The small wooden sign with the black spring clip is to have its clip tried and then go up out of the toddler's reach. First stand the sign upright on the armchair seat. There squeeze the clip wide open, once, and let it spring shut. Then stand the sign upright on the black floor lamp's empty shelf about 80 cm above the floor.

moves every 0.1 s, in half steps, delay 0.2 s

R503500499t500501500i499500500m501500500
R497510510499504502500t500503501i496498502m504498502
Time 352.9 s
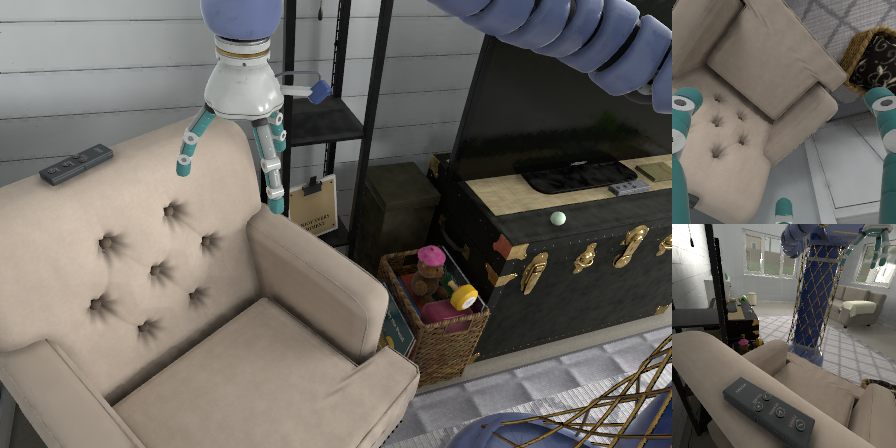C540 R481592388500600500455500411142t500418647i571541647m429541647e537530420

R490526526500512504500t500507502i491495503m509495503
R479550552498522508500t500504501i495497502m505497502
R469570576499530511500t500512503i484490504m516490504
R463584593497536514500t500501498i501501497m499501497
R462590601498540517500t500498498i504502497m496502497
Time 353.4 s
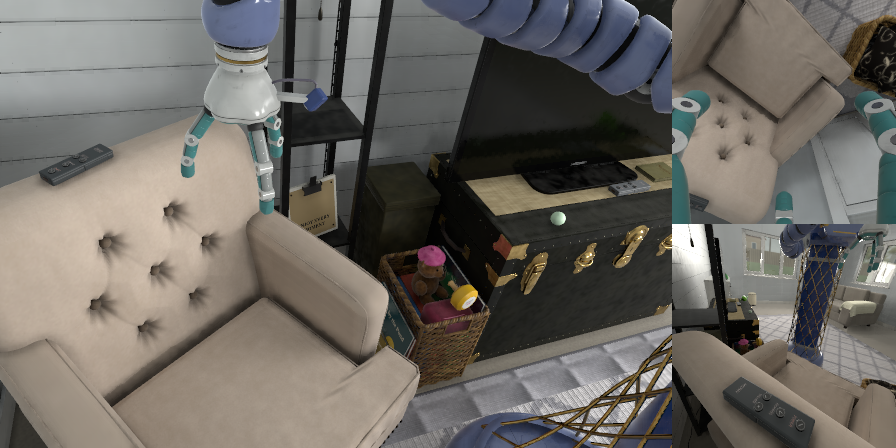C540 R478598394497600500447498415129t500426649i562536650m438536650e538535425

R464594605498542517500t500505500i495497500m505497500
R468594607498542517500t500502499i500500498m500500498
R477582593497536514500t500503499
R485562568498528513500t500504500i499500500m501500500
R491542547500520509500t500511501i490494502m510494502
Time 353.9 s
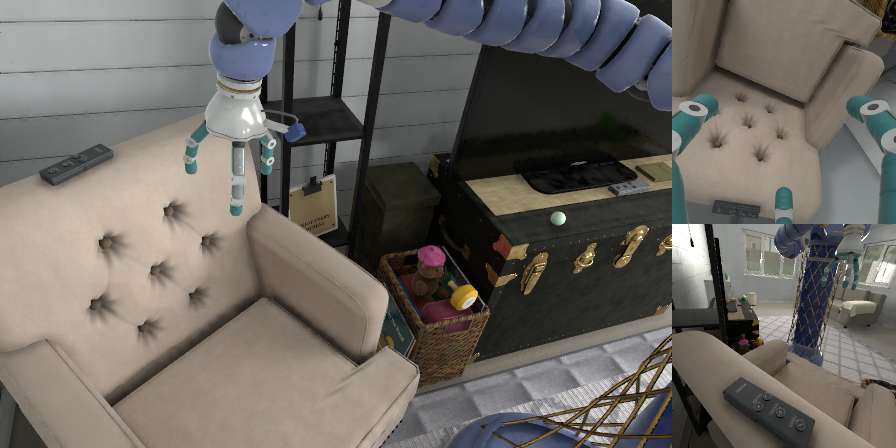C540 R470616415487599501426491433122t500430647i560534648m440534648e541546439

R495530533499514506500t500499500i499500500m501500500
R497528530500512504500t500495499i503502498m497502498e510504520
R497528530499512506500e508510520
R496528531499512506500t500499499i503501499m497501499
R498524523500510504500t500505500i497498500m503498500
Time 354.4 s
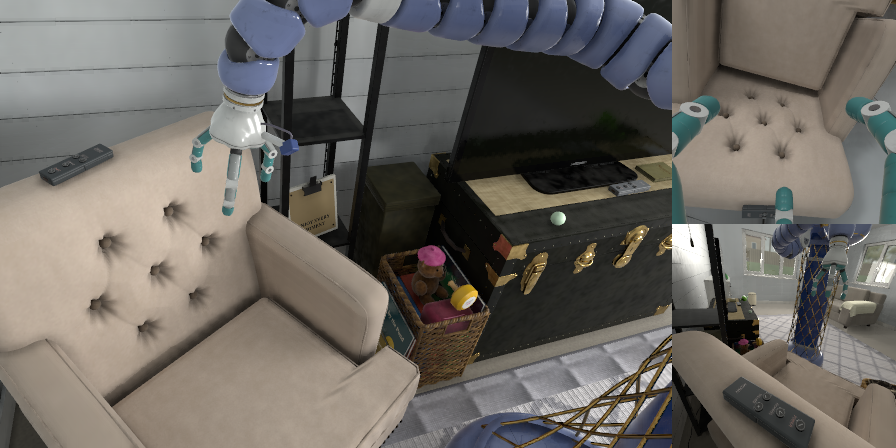C540 R468623424482598502419487442121t500430647i559534647m441534647e543549445

R497516512500506504500t500503500i499499500m501499500
R498510504t500501500
R498508504501502503500
R502510514501506503500
R503512517499508502500
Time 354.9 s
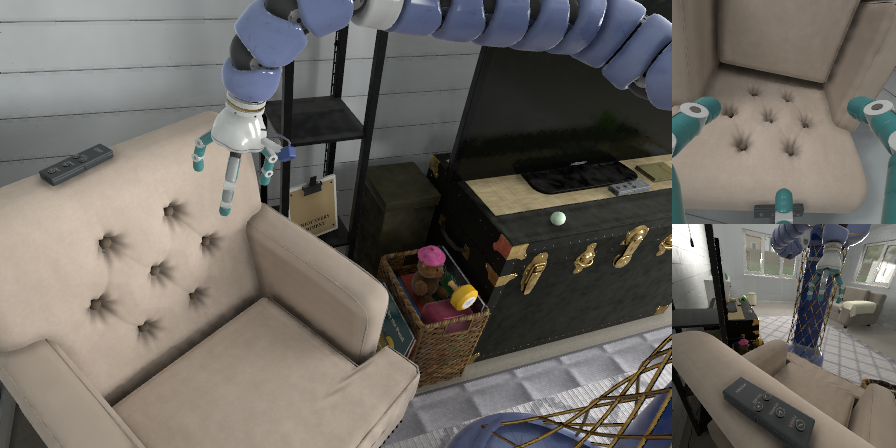C540 R468627427480598503417485446118t500433647i558534647m442534647e544551446

R503512517499508502500
R500510513499506502500
R502510510501504503500
R501510512501504503500
R504510511501506503500
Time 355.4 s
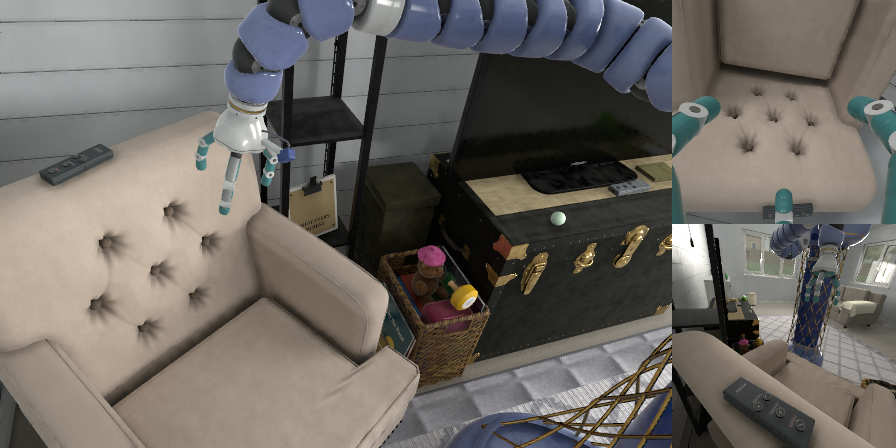C540 R468629431479598503415484450118t500433647i558534647m442534647e545556449

R501510512e506626447
R502512510499506502500e508606444
R502516514499506502500e506590447
R506532521499510502500e507582459
R507536521e508570466
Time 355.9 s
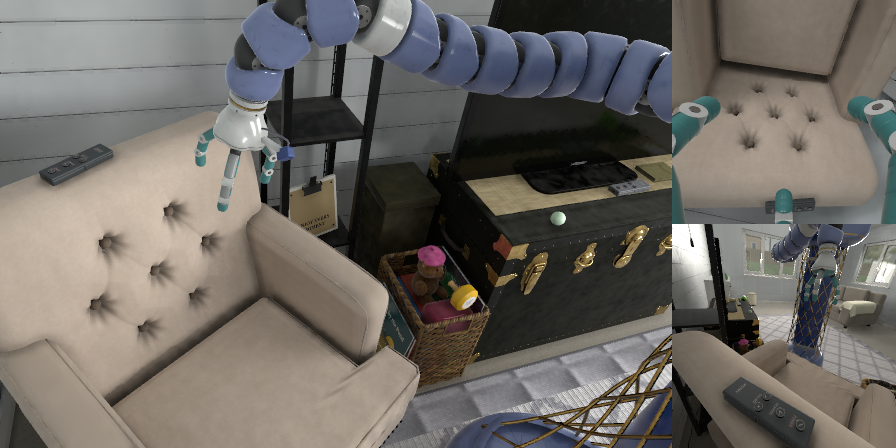C540 R467627432477597504415482451118t500433647i558534647m442534647e546570445

R508528520500508500500e506546478
R505516512502506501500e503524484
R502510510501506503500e502514492
R500510509501506503500t500502500i497499500m503499500e500514491
R502518519501508503500t500505501i493496501m507496501e507526486
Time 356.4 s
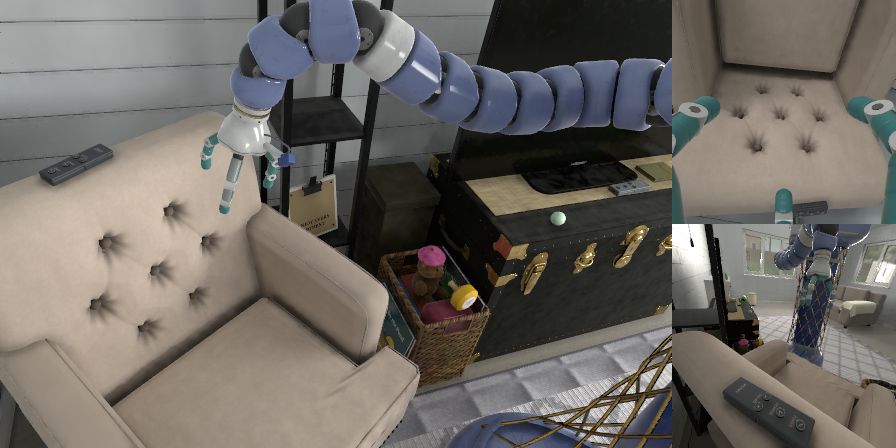C540 R468633436477597504412481456118t500433647i558534647m442534647e548580441

R504526529502512505500t500501500i498499500m502499500e510540476
R508534539501516507500t500507501i491494501m509494501e515552469
R508536544500520509500t500499499i502501499m498501499e517554470
R510540547500520509500t500503500i494497500m506497500e518552473
R514544554502524510500t500498499i501501499m499501499e517556466
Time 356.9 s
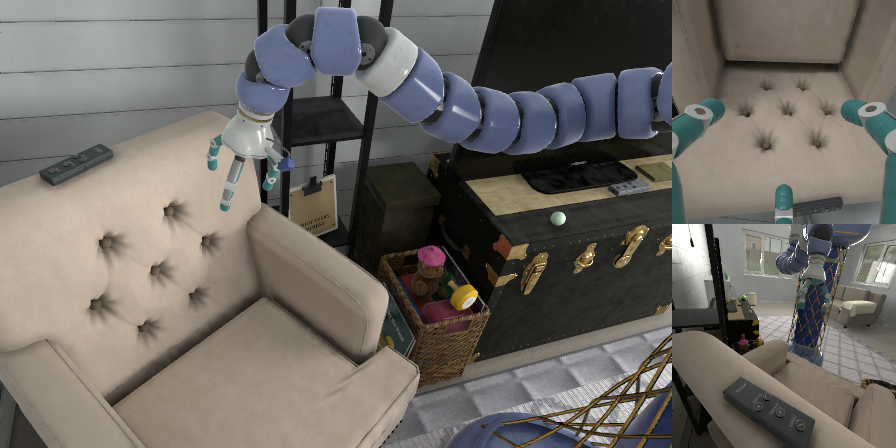C540 R468637442474596506410478464104t500439647i551529647m449529647e550588436

R519548561501526512500t500507500i491495500m509495500e518564458
R523554567503528512500t500503500i501500500m499500500e522570455
R531562578504532515500t500502500
R537566585503536517500i502501500m498501500
R547570590504538520500t500501500i497498500m503498500
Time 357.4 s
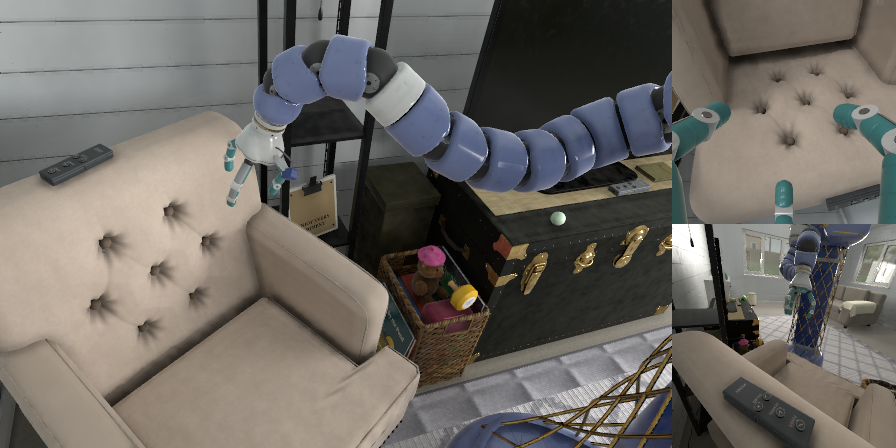C540 R471647455467594511407470480099t500441647i550528647m450528647e555602429

R552572594504540520500t500507500i489494499m511494499
R560576596506542521500t500504500i497499500m503499500
R564574600505542522500t500501500i502502500m498501500
R569574600506544525500i505503500m495503500
R573572600506544525500
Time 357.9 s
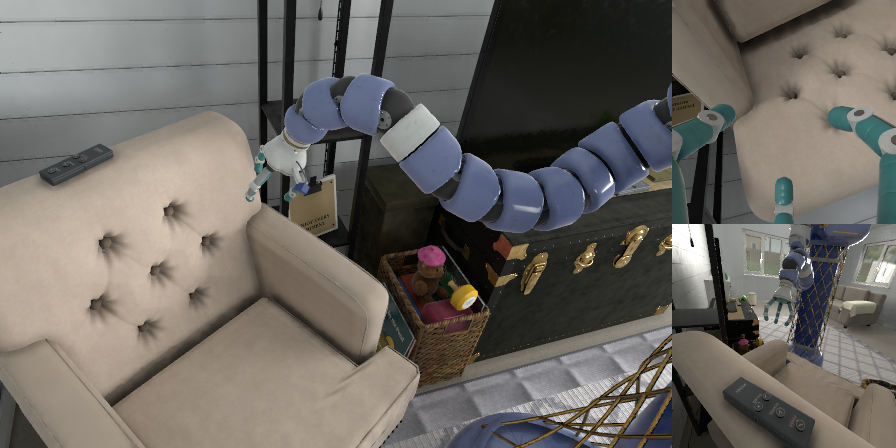C540 R480660472460589521409458503088t500446647i544526647m456526647e562614424

R579572599507544526500e558602499
R581572598507544526500
R584570597507544526500
R582568596507542526500
R585568595507542526500
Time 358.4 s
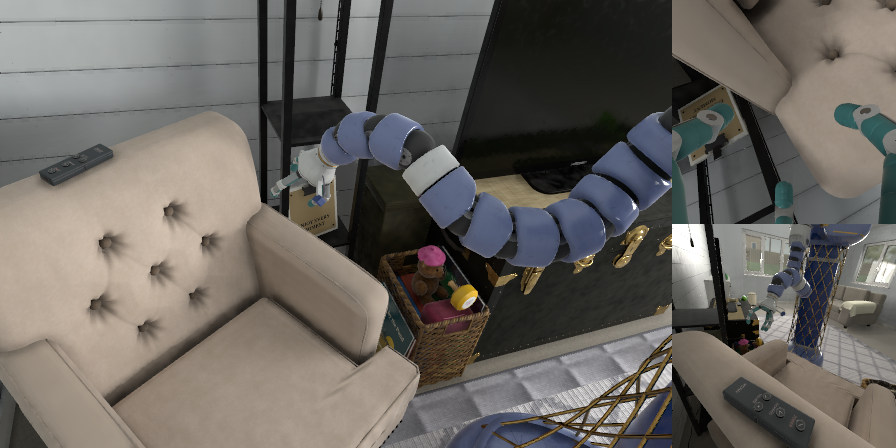C540 R497675495453580538424442529096t500444647i548528647m452528647e576636423

R586564593507542528500
R591568591507542528500e556556503
R591566591507542528500
R586562584505540527500
R572552571505534522500
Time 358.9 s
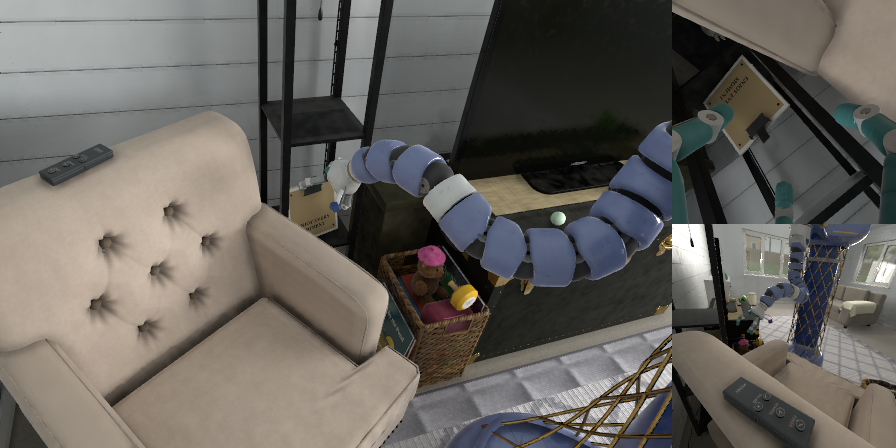C540 R514689515453570554447429546096t500444647i548528647m452528647e588650425

R552536552505524518500
R530522530504514511500
hold
hold
hold
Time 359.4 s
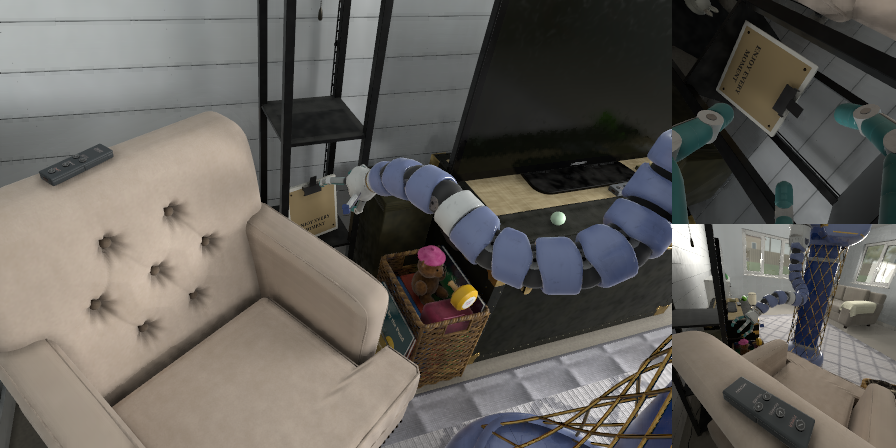C540 R525696526455563563463423552096t500444647i548528647m452528647e594656426

hold
R491512518
R479526539
R462544568498500499500
R451558587496500498500
R445566600495500497500
